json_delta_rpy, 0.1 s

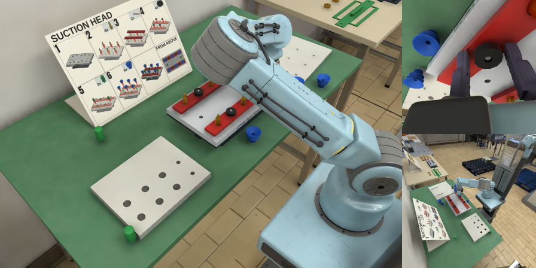R 431 -130 105, 0 1 -100, 64 77 1, 39. Base. Camera 31 583 769, 46 -50 -73, -74 -67 0

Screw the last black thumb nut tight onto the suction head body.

{"arm": {"position": {"x": 3.9, "y": -0.9, "z": -0.3}, "rotation": {"roll": -0.1, "pitch": 0.1, "yaw": 12.1}}}
